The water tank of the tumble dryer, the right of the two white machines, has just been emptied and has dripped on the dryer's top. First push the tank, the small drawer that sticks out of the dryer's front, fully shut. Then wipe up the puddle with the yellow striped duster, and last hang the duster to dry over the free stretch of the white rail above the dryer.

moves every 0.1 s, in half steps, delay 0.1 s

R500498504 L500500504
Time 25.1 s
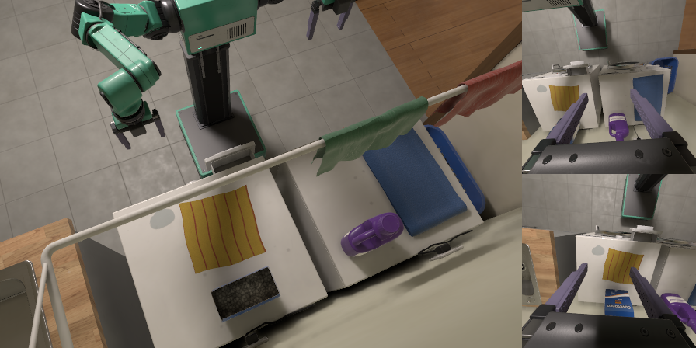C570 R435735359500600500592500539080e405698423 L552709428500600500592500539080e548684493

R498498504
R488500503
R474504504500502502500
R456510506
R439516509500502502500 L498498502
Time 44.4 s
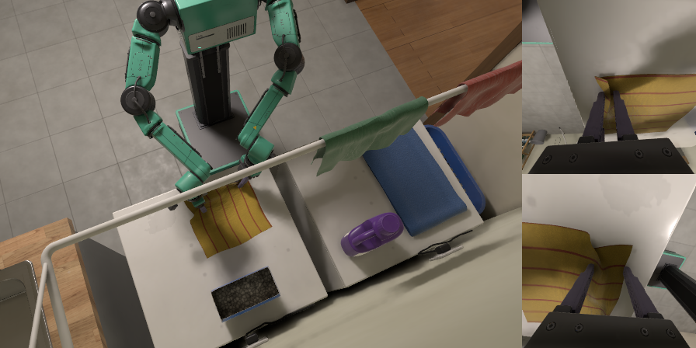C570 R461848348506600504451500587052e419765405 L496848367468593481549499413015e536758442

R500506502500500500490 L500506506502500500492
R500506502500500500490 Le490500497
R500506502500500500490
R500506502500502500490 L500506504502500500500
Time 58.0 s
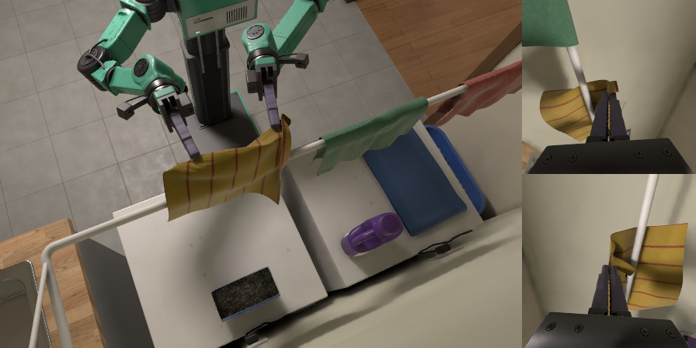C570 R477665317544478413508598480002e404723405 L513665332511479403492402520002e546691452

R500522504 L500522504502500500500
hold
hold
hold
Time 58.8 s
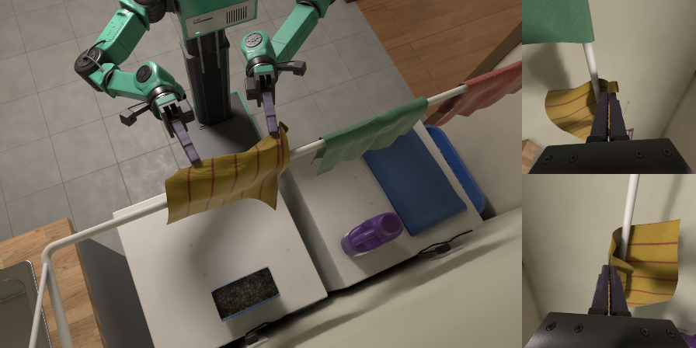C570 R477669317544479413508598481002e403724406 L513669332511480403492402519002e547691451

hold
R500496506
hold
hold
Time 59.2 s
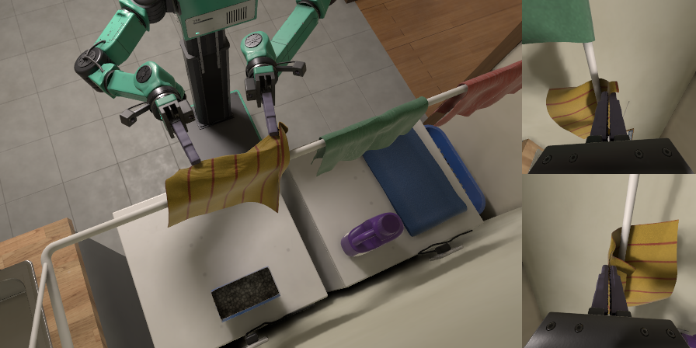C570 R477669317544479413508598481002e402724406 L513669332511480403492402519002e547691452

hold
hold
hold
hold
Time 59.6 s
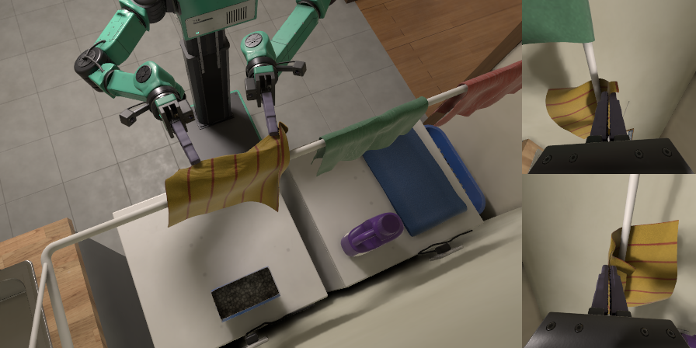C570 R477669317544479413508598481002e402724406 L513669332511480403492402519002e547691451

hold
hold
hold
hold
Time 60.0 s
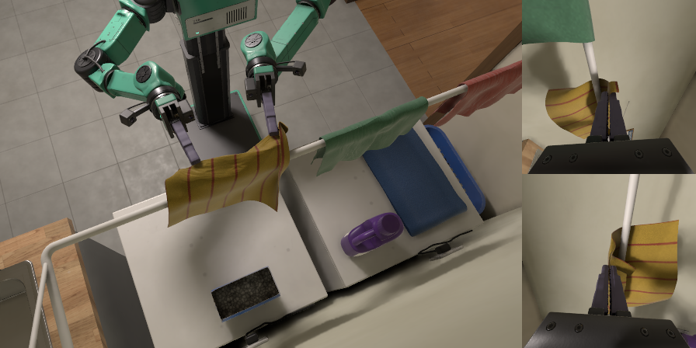C570 R477669317544479413508598481002e402724406 L513669332511480403492402519002e547691451

R504520500504500504500 L504526500506500503500
R506542496510500505500 L506552496510500505500
R505552492512500505500 L507564493512500505500e503512494
R505552492513500507500 L507562493514500505500
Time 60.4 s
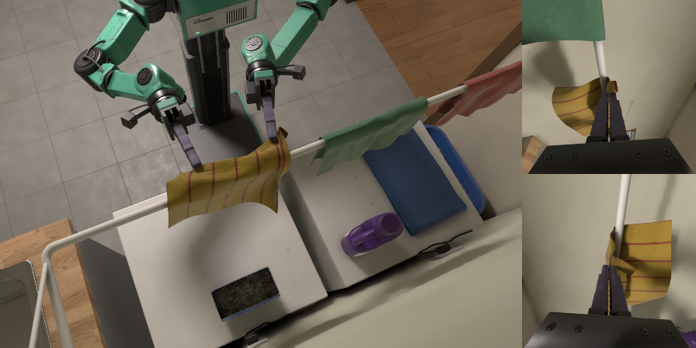C570 R478675316545485412506599486002e402725406 L514676331511485402494401514002e548693451

R505548494513500507500 L506558496515500507500
R506540498512500505500 L506552498512500505500
R504522500 L504530502506500503500
R502506504
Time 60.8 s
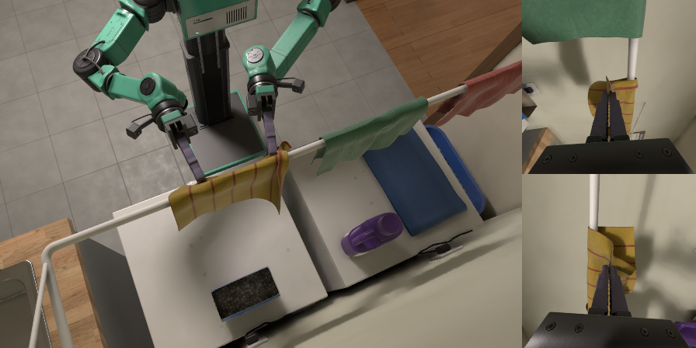C570 R478685313545494411502600494002e401725407 L515689329512495401498400505002e549696450

L500498504
hold
hold
hold
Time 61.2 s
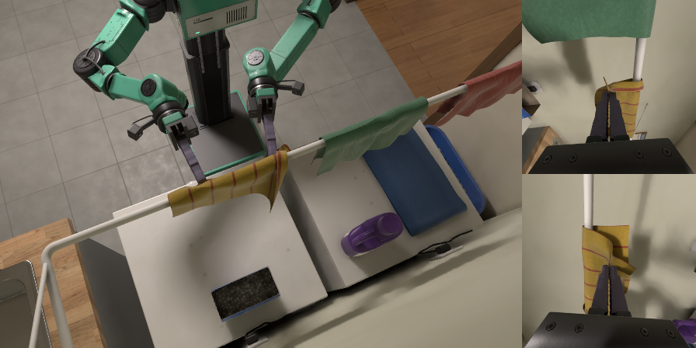C570 R479686313545494411502600495002e401726407 L515689329512495401498400505002e549696450

hold
R502496504
hold
hold
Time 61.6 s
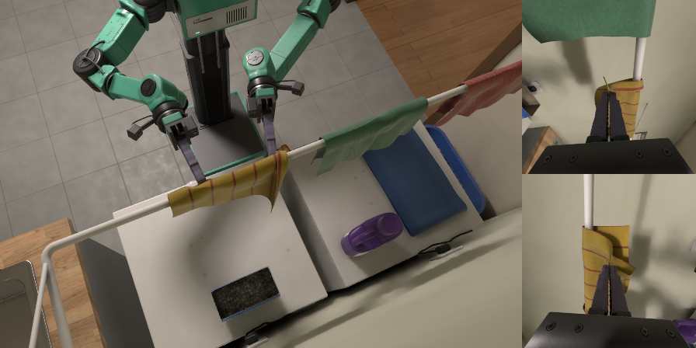C570 R479685313545494411502600495002e401725406 L515689328512495401498400505002e549696450

hold
hold
hold
hold
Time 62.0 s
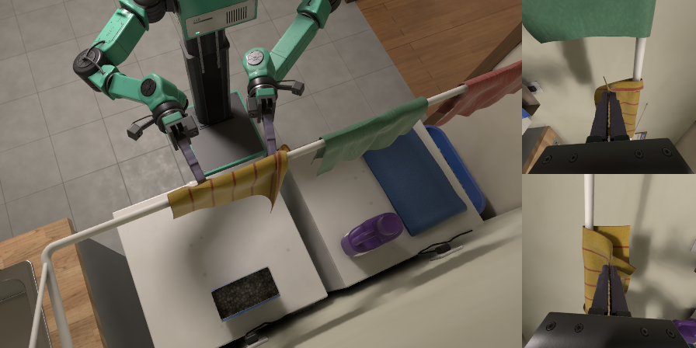C570 R479685313545494411502600495002e401725406 L515689328512495401498400505002e549696450

R500498504500500500509 L502498504500500500510
L502498504500500500509
hold
L500498506500500500497
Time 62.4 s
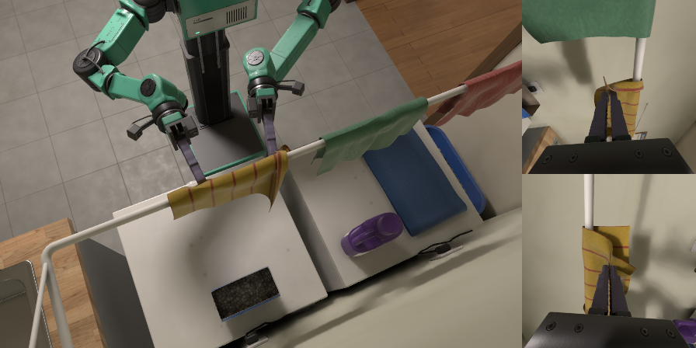C570 R478685313545494411502600495011e401725407 L515689328512495401498400505011e549696450

L500498506500500500494
L502498504500500500503
L502498504
hold
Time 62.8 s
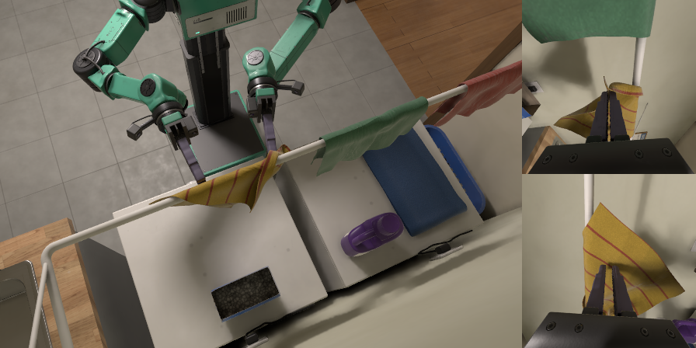C570 R478685313545494411502600495011e401725407 L515689328512495401498400504010e549696450

R502498504500500500511 L500498506500500500512
hold
L502498504
L502498504
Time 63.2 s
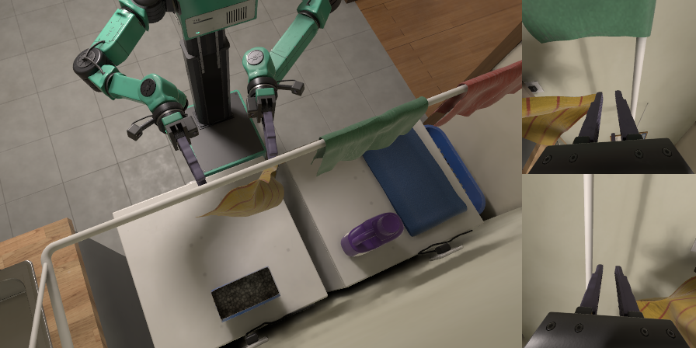C570 R478685313545495411502600495022e401725406 L515689329512496401498400504023e549696450

R502500506500500500511 L500500504498500500511
R502504504 L500504504
R500508504500500500511 L502508504500500500511
R500508504 L502508504
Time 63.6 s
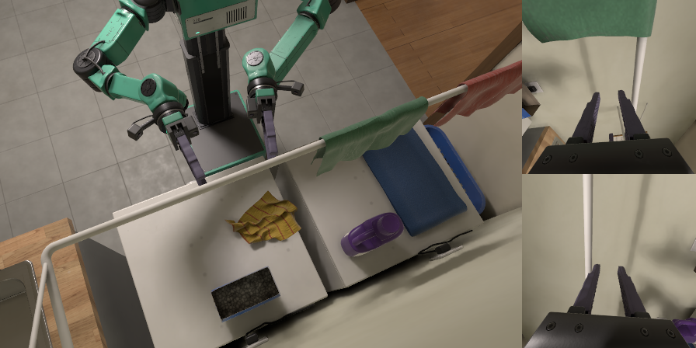C570 R479686313545495411502600495044e401726407 L515690328512495401498400505044e549696450

R500508504498500500511 L502508506500500500511
R500508504 L502510506
R502508506500500500512 L502510504500500500511
R502508506 L500510504
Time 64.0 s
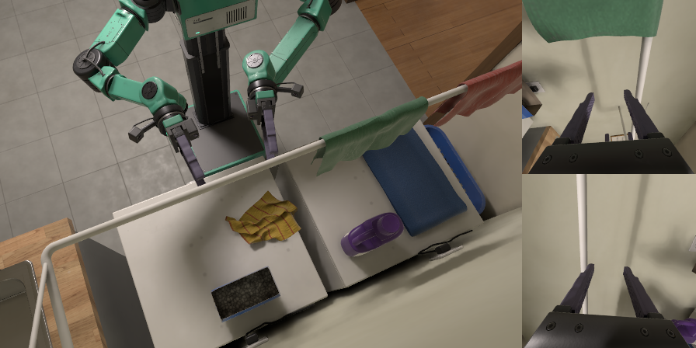C570 R478689313545494411502600495067e400727407 L515693329512495401498400505066e550698449

R502508504500500500511 L500508504500500500511
R500508504 L502508504
R500506504 L502506504
R502502504
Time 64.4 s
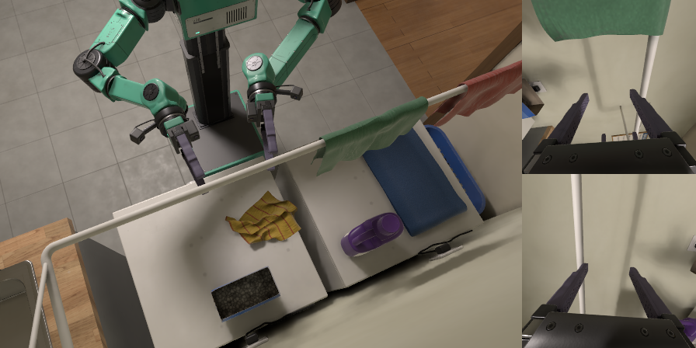C570 R478691313545494411502600495078e400728408 L515695328512495401498400505078e550699449

hold
hold
hold
R499516514510500503497 L501514516507498507500e500492504
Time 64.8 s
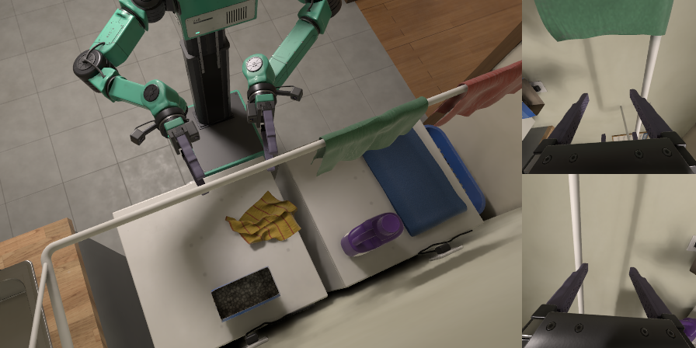C570 R479691313545494411502600495078e400728407 L515695328512495401498400504078e550699449

R496536524521502506494 L500530526515496517495
R493546535527502510500 L499538534522494522500
R493556541531502511494 L499544540524492524491
R494560543533502511500 L499548540524492524500
